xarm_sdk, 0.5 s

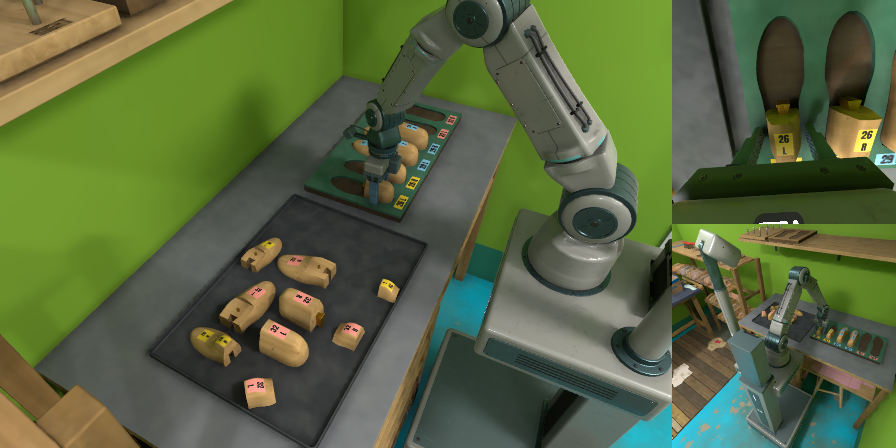R 497 -110 39, 0 0 -100, 2 -100 0, 58. Base. Camera 202 727 802, 31 -63 -71, -90 -44 0
arm.set_servo_cartesian([497.1, -110.0, 38.9, -180.0, 0.0, 0.9])
arm.set_gripper_position(452)
base.move(0.0, 0.0, 0.0)

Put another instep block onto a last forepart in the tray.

arm.set_servo_cartesian([497.3, -109.9, 55.9, -180.0, 0.0, 0.9])
arm.set_gripper_position(429)
base.move(0.2, 0.0, 0.0)
